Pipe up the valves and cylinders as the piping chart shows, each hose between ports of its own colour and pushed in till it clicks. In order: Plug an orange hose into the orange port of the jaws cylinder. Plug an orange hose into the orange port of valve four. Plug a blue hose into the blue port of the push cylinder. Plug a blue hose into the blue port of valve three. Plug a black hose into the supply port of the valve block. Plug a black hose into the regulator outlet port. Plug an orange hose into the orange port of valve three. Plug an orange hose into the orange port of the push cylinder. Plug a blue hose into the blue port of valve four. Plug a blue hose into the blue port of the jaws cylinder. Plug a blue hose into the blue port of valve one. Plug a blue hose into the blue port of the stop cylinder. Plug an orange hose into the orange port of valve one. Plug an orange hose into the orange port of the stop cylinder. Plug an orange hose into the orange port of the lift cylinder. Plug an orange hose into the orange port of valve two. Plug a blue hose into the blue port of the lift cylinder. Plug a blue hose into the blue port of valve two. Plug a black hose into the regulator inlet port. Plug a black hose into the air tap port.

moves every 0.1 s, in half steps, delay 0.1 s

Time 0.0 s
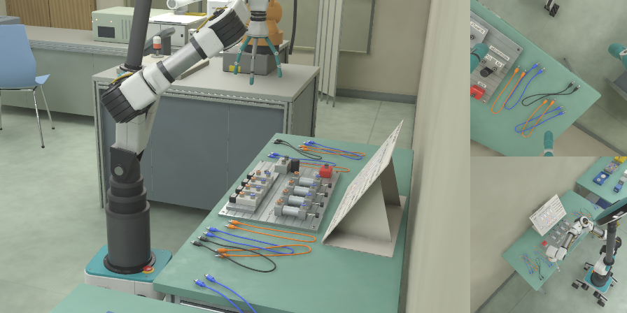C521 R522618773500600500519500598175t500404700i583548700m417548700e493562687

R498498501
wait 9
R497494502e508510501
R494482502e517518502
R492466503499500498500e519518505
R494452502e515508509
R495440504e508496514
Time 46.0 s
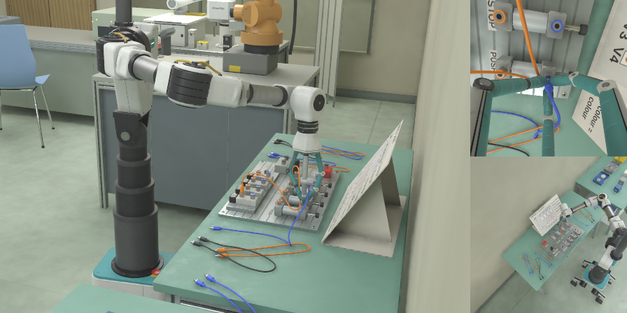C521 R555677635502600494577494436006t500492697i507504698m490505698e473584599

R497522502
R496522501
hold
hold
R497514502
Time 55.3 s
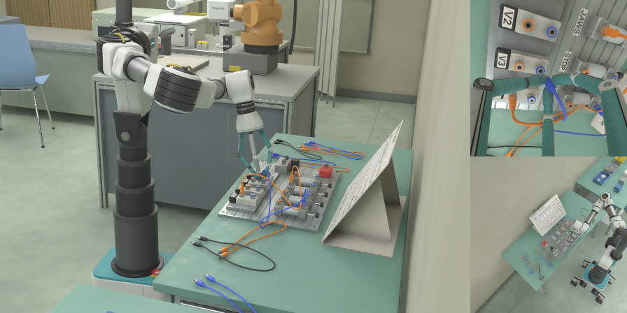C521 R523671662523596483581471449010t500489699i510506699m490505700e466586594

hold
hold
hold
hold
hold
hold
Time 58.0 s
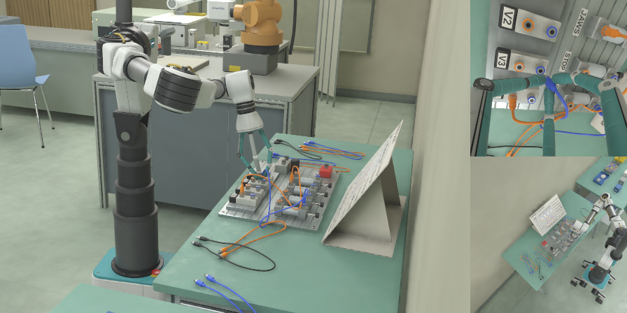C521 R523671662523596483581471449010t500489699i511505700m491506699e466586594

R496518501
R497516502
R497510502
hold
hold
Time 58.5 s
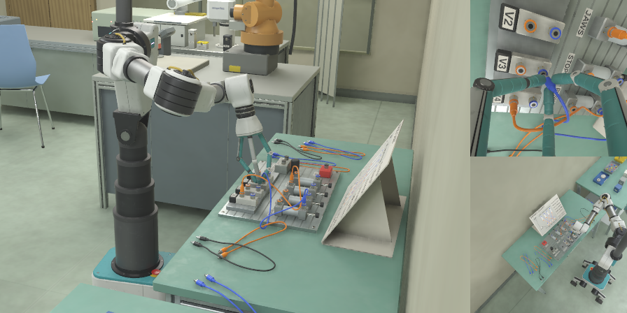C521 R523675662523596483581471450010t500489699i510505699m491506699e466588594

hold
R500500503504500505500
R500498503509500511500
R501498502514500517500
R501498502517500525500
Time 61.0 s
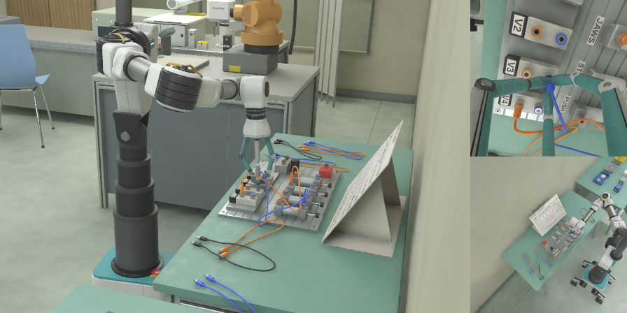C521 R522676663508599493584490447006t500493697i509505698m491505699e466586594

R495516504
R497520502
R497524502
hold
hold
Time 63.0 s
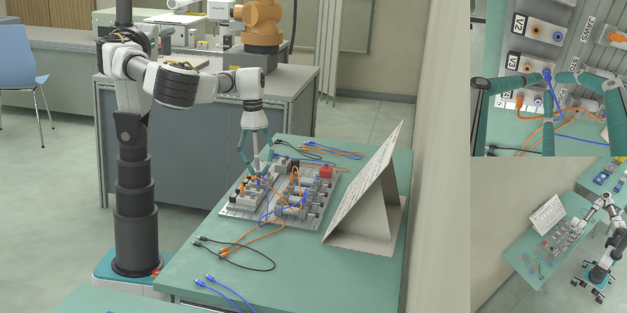C521 R522666664511599492584486448020t500484699i514508700m486508699e465580593

R491376489501500502500
R482380474502502506500
R466402448506502511500
R453424425508502514500
R440454405508502514500
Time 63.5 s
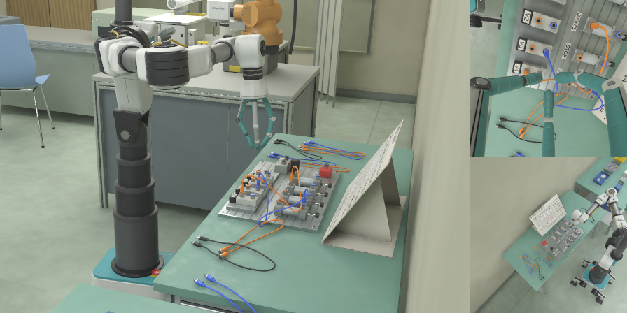C521 R518642657508600494584490447020t500484699i514508700m486508699e454570588

R436476395508502514500
R433492392508500514500
R433498392508500514500
R433500392508502514500
R433498392508502514500
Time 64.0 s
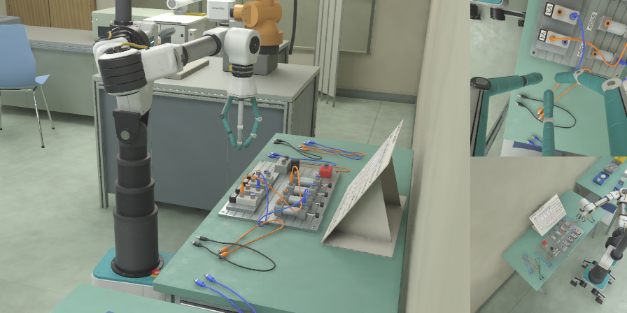C521 R503638634498600502584503446020t500484699i514508700m486508699e428574579

R433498392508502514500
R433498392507500515500
R433502392507500515500
R436512395507502515500
R440538405508502514500
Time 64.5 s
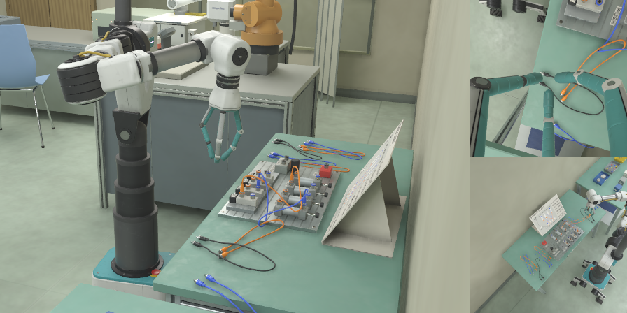C521 R488638609488599509583515446020t500484699i514508700m486508699e408578578

R450566420508502514500
R467594445508500514500
R482612468506500513500
R493624488506500513500
R498626497506502511500
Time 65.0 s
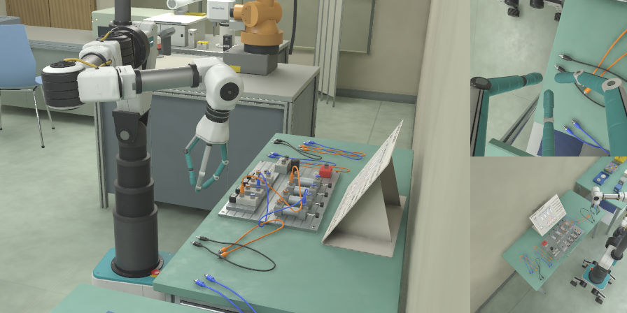C521 R479656595477596516580529447020t500484699i514508700m486508699e405581578

R498628501505502509500
R498622501
R500602503
R500574503
R498540504
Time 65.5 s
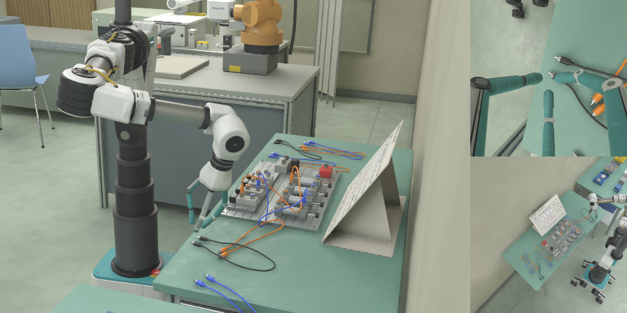C521 R479683595471594520577535447020t500484699i514508700m486508699e412585578

hold
hold
R498498501
hold
R500500500t500502500i498499500m502499500e497512500
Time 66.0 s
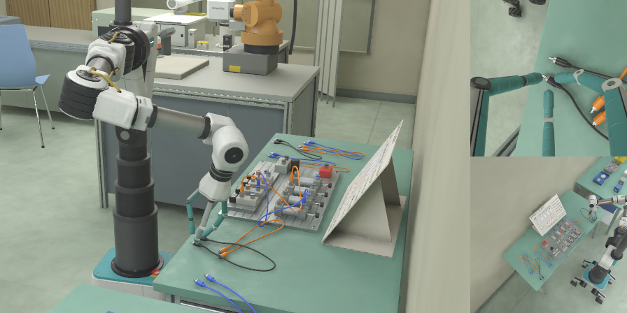C521 R479687595472594519577534447020t500484699i514508700m486508699e413586578

R503512498500498500500t500504499i495497499m505497499
R503524495500494500500t500502500i499499500m501499500
R503524495
R497516500
R495508504
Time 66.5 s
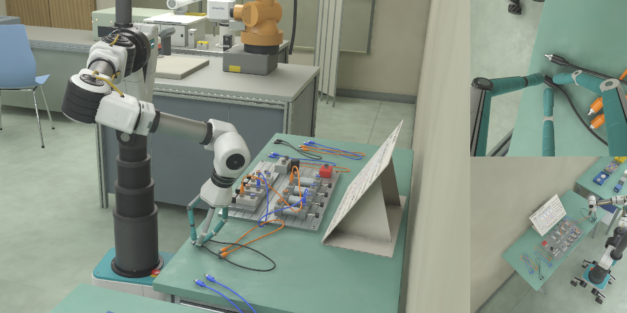C521 R479691594471594519579534449015t500486699i512507699m488507699e414588578

R494506505
R492504506
R492504506
R492504506
R492504506t500502500i498499500m502499500
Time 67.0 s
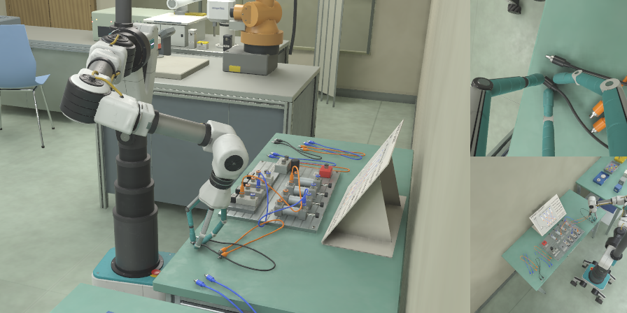C521 R478692594471594518579534449016t500486699i512507700m487507699e414588578

R492504506t500499500i496497500m504498500
R492504506i496497500m504498500
R492504506i499500500m501500500
R492502506t500503500i495498498m505498498
R494496505m505497498
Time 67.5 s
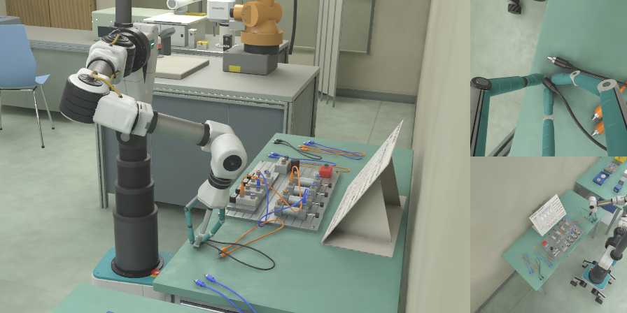C521 R478692595472594518579534449012t500487699i510506700m489506700e413588578

R494486505i495497498
R495468504i495496498
R497454502
R498460501
R500476503
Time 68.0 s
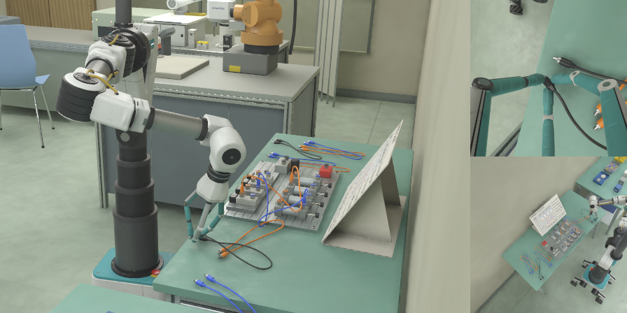C521 R477686595472594518579534449011t500487699i510505699m490505699e410587578

hold
hold
hold
R503472510t500504498m505497498
R508446519i494497498m506497498
R511412530
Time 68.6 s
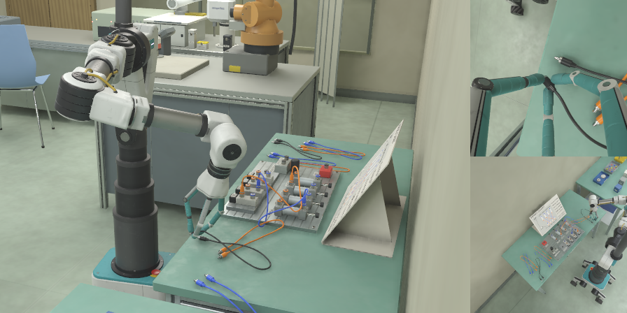C521 R478683596471594518579534449011t500487699i510505699m490505699e410586578

R515394539498500497500
R518386549497500492500i493497498
R523390561493500488500
R532408579492500486500
R540432596490500485500
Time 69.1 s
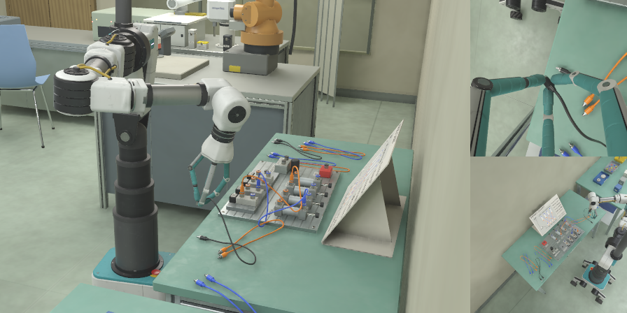C521 R482660605477596515581528448010t500488698i509505699m490505699e409583578

R547460608490500485500
R550480616490500485500e564494500
R552492617490500485500e574490503
R551494620490500485500e586494509
R551496620490500485500e591498512
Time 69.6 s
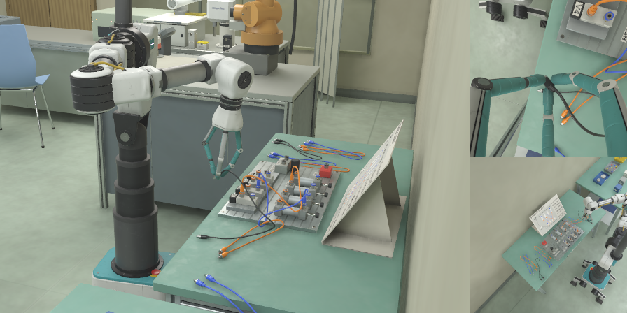C521 R494654629489599507583513446010t500488698i509505699m490505699e425582579

R550498621492500483500e596502519
R551498620492500483500e605502527
R550498618491500482500e608502534
R550498618489500483500i493498497m507497497
R550498618491500482500
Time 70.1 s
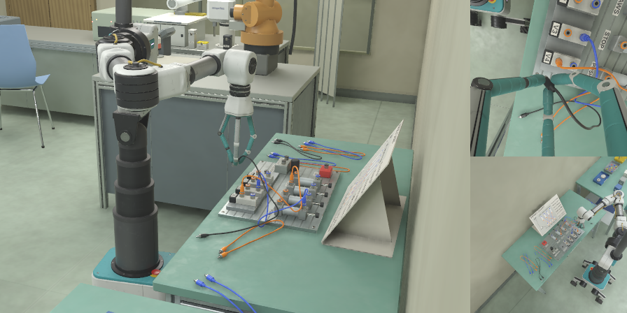C521 R507654655501600499584499446010t500488698i509505699m490505699e452582586

R551498620492500483500
R551498620491500482500
R551498620489500483500e615498585
R550498618489500483500e609496593
R550498618491500482500e600496597
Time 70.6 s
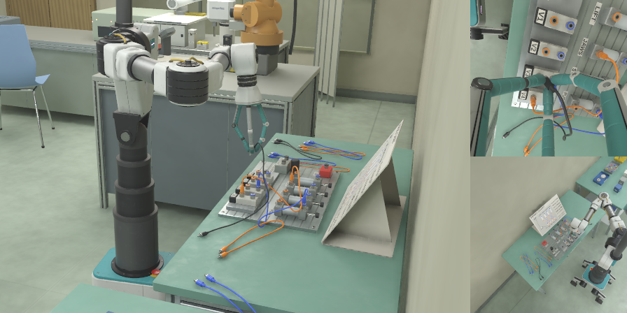C521 R519654681513599491583484446010t500488698i509505699m490505699e480582605

R550504618492500483500
R549520611492500486500
R544542601495500491500
R530576571498500494500
R517598540e516558533
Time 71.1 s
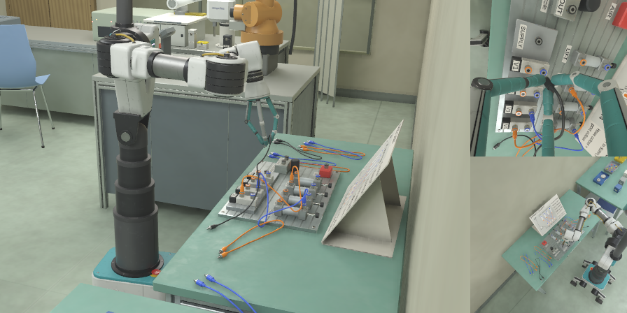C521 R531659705522596485581473447010t500488698i509505699m490505699e497586628

R505594516e503554513
R499572506t500502500i494497498m508498498e497540502
R497542502
hold
hold
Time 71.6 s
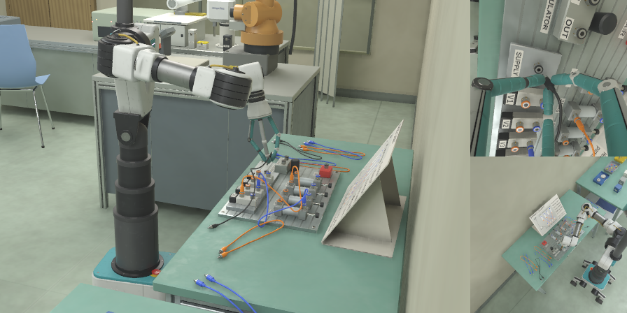C521 R533676708523596485580472447010t500488699i509505699m490505699e498594630

hold
R498508501
R498518501
R498522501
R498516501
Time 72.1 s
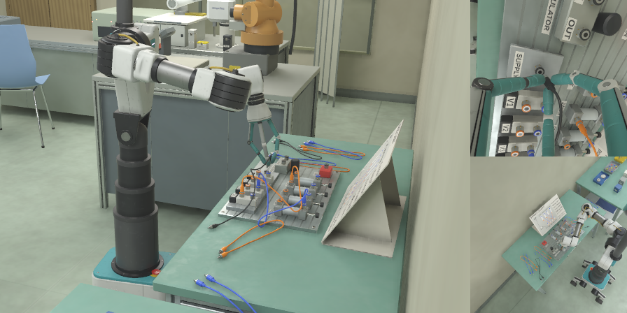C521 R533678708523596485580472447010t500488699i509505699m490505699e497596630

R498508501
hold
hold
hold
R500500503504500505500
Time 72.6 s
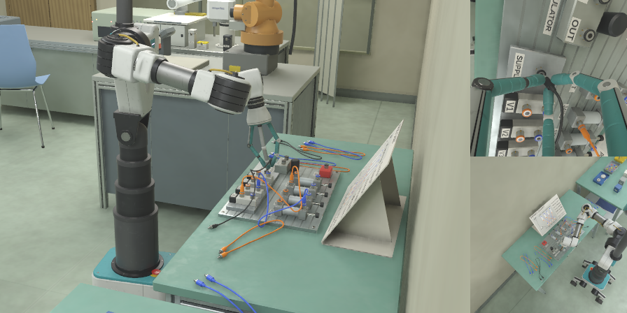C521 R533680707524596485580472447010t500488699i509505699m490506699e497597630

R500498503506500511500
R500498503512500519500
R500498503517500525500
R501498502521500530500
R503500500519500528500i493497498m507496497
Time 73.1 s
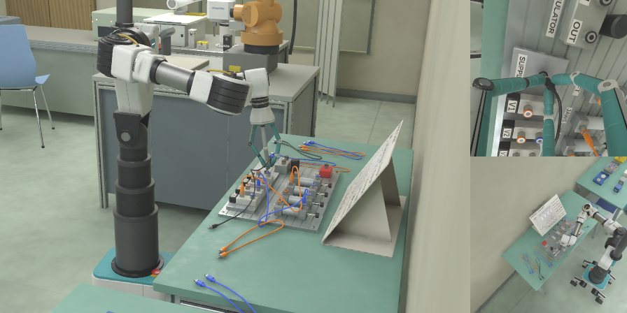C521 R532680708512599493583486446010t500489698i509505699m490506699e495597626

R502500503513500520500t500503499i493496497
Ri493496498
hold
hold
hold
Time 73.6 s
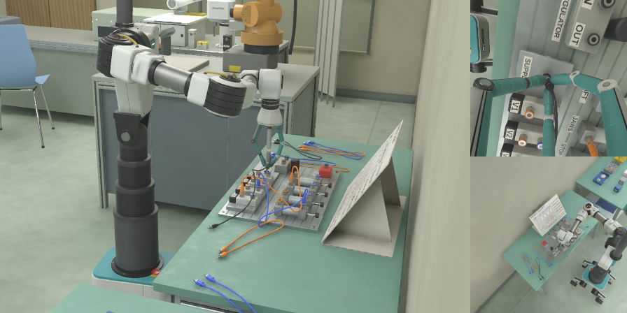C521 R532680708501600500584500445009t500490698i509505699m491506699e494598625

hold
R491500505495498491500t500507498i487493495m513492496
R488500507492498481500t500514495i478488490m521488491
R483500508490500475500t500517493i474486487m525485488e500498500
R485502507490500475500t500517493m525485488
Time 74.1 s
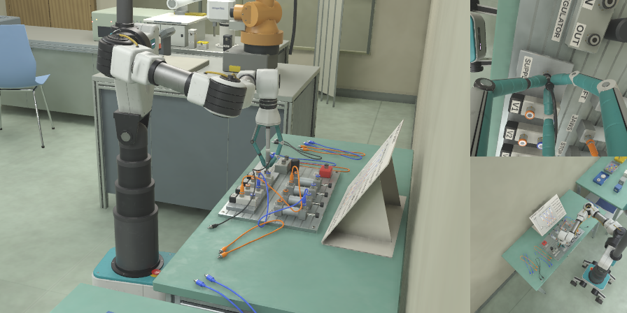C521 R531680709507600498584492446007t500491698i509504699m491505699e494598625

R488508507494500482500
R494512505
R495512504
hold
hold
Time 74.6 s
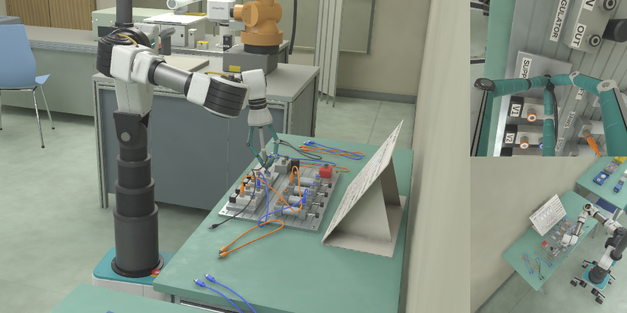C521 R531680709517598494582482446006t500492697i508505699m491506699e495598626

hold
R500506503498500504500
R501506504497500505500
R501512504497500505500
R498516504
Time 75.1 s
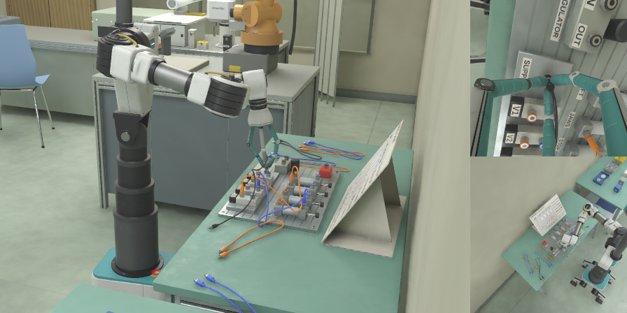C521 R531681709516599493583483446006t500492697i508505699m491506699e495598627

R497520502
R497524502
hold
hold
hold
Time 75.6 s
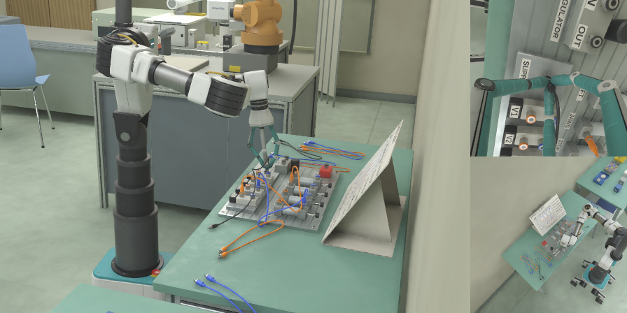C521 R531681709516599493583483446006t500493696i508506699m491506698e495599627

R493514501500500490500
R488510501500500480500
R488508501501500482500
hold
R497512502
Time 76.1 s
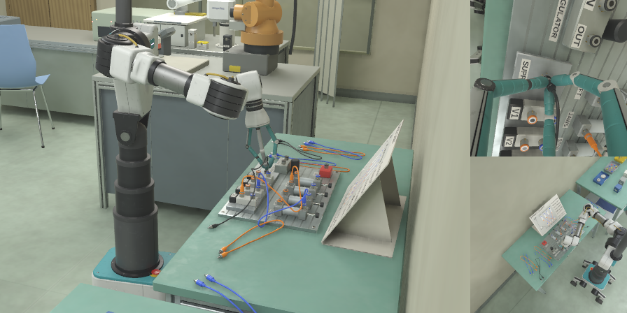C521 R531681709525597493581475446006t500493696i508506699m491506699e494600626

R497518502
R497522502
R497524502e498506501
R500518503
hold
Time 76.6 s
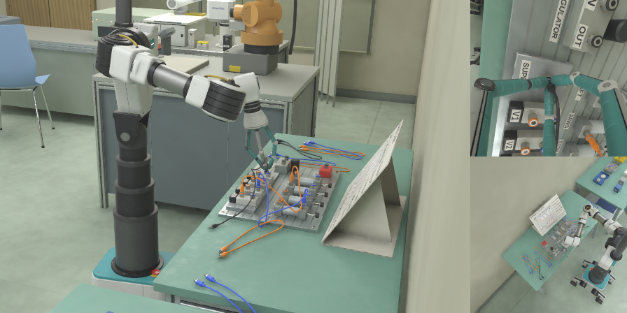C521 R531682709525596493581475446006t500493696i508506699m491506698e494600626

hold
R498508501t500514495i475485488
R500500503500500500500t500508497i482489492m518488492
R500498503t500498501i496496498m505496498
R500498503t500492503i505502501m496501501
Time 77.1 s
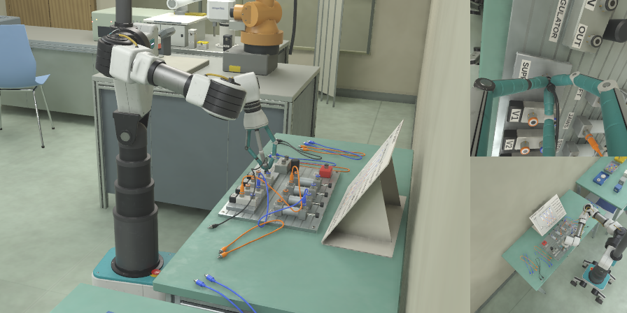C521 R531682709525596493581475446007t500492697i508505699m490506699e494600626

R498496504t500491503i506503501m495503501
R498490504t500492502i506503501m495503501
R497474502t500498500i503502500
R498458501m499500500
R498442501i499500500m501500500
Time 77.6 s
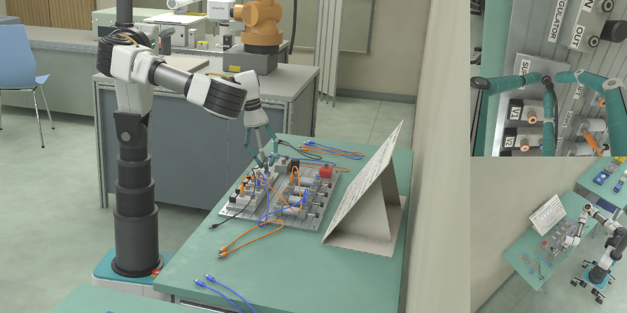C521 R531679709525596493581475446022t500483699i515509699m485509700e494598625

R499428498
R495404494m501500500e498442484
R488392481498498501500e491432476
R478402456494488505500e477432457
R464428429491478512500e456446435
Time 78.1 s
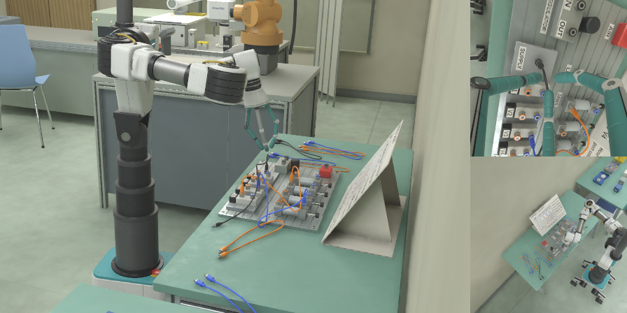C521 R529659706525597493582475448021t500483699i514508700m486509700e493586621

R458458408488468517500e442462423
R452480400488464520500e434474422
R452492397488462520500
R451498399489462521500
R452498397489460521500
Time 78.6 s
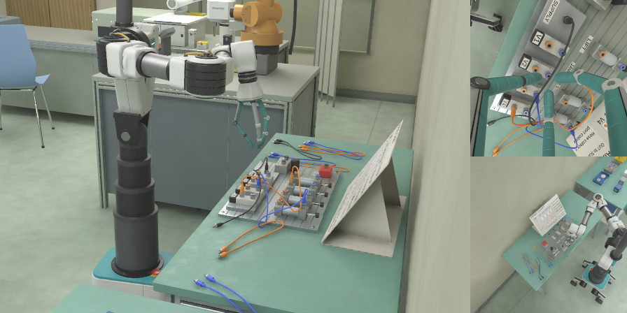C521 R519654683514598490595484475021t500483699i514508700m486509700e478580604

R454498399489460521500
R454498399490460523500
R452498397490460523500
R451498399493460523500
R451498399493460523500e412492452
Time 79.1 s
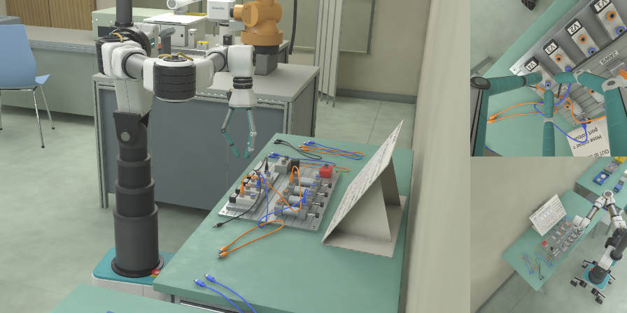C521 R507654659501599486600499506021t500483699i514508700m486509700e460579591

R452498397494460525500
R452498397496460524500
R452500397497462525500
R452506400499462524500
R456524405499460524500
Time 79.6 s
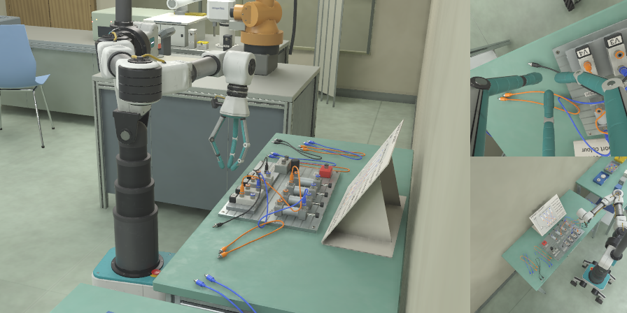C521 R496654635488598482592518536021t500483699i514508700m486509700e441579582

R460544414499460524500
R469572435500460526500
R481594459501464524500
R491612482502472519500
R498616494501482512500e526536507
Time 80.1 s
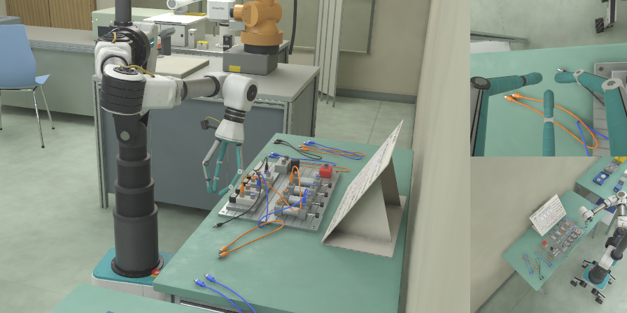C521 R489671621476595479573532560021t500483699i514508700m486509700e436586581

R497600500499490506500
R498574501
R497540502
R497518502
hold
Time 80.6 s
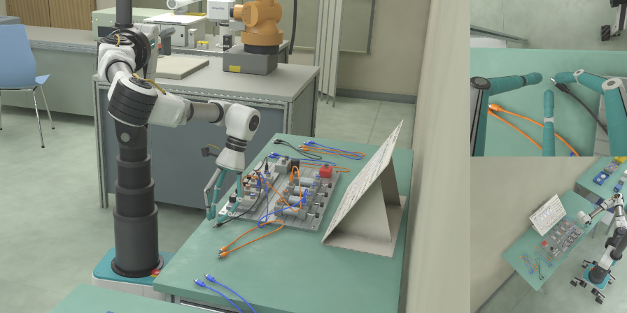C521 R489687621474594477569535563021t500483699i514508700m486509700e440591582

R500498503
hold
R502498506t500502500i498499500m502498500
R514504514499508498500t500503499i496497498m505497498
R529510523499516498500t500504499i494496498m506496498
R525516521t500501500i499499500m502499500
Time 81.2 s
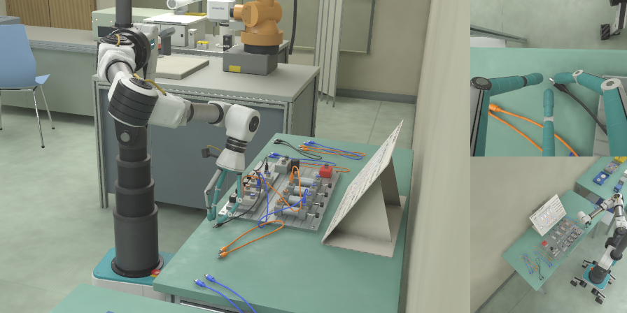C521 R491688622474594478571534561014t500486699i511506698m489506699e443591583

R513518513500508500500t500502500i497499500m503498500
R500514503t500499501i503502501m497502501
R494510499
R494508499
R494506499
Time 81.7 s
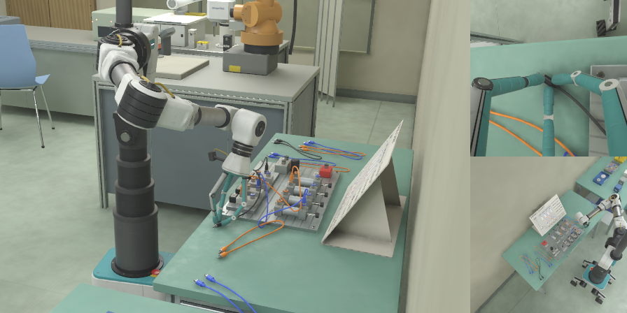C521 R493691623473594479574534557014t500486699i511507699m489507699e445593584

R493504498
R492504496
R492504496
R492504496t500502500i499499500m502499500
R493504498t500499500i497498500m504498500
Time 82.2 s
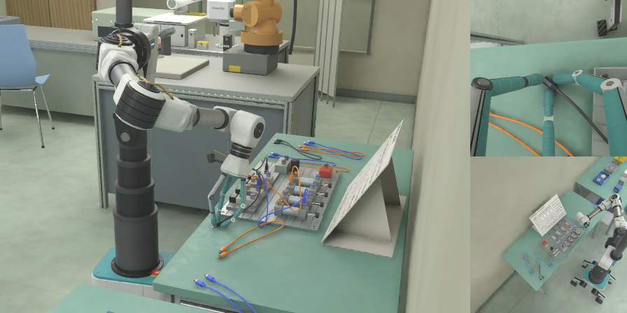C521 R492692623473594479574534557016t500486699i512507699m488507699e444593584

R492502499
Rt500499500i501500500m499500500
Rt500504499i496498498m504497498
R496494501
R497484500
